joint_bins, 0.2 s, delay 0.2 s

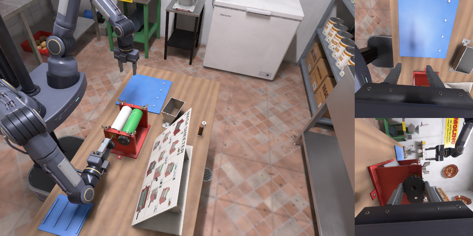R joints 20 64 -14 82 62 98 -64, 472 -167 113, -5 100 0, 0 0 100, 49. L joints 1 15 9 111 -26 60 -69, 400 217 215, 0 0 -100, 100 0 0, 60. Torso joints 544. Base. Camera 847 -660 933, -13 67 -73, 96 27 8

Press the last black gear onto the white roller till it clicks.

127 127 128 131 130 125 129 89 128 128 128 128 128 128 128 139 128 128 128 128
